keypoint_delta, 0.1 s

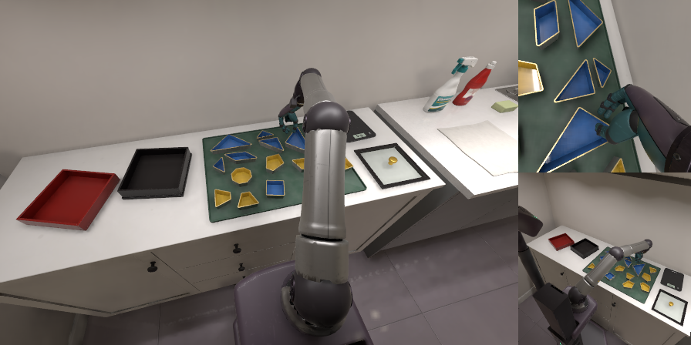R 140 587 723, 27 95 -17, -81 32 49, 16, tips 15 31 124, 24 61 126, 6 62 126, -10 40 66, -22 39 60. Base. Camera 652, 0 77 63, 100 0 0

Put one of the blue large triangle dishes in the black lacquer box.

R499501502498502502505499498t500501500i500500499m500498500r500501500l501500500 B500500500
